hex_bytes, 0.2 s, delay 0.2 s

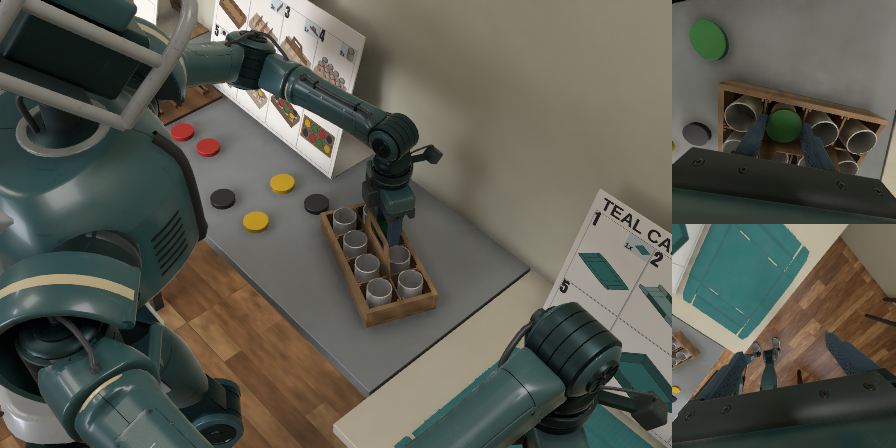R 201 781 399, 0 100 0, 8 0 -100, 110. L 97 1061 992, 0 100 0, 32 0 -95, 46. Base. Camera 1124, 1 73 69, 100 -1 0

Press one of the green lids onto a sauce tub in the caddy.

800800800800800800000807803826800800800AA9800800800
